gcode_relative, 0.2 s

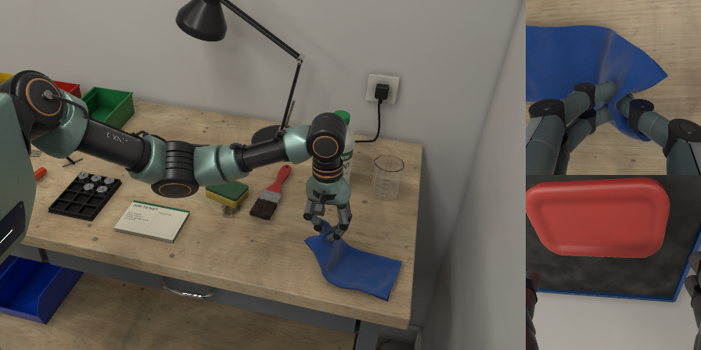R 655 -237 204, 34 -15 -93, 2 99 -15, 126, tips 0 -75 146, 12 74 147, -12 74 147. L 559 452 95, 10 -1 -100, -99 10 -10, 0, tips 0 11 146, 12 -5 146, -12 -4 146. Camera 639 -389 877, -21 77 -61, 96 27 1

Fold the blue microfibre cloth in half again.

T1 G91 G1 X0.4 Y0.1 Z-0.2
T2 G91 G1 X32.9 Y-4.8 Z0.9 A0.0 B-0.8 C0.0 S0.0
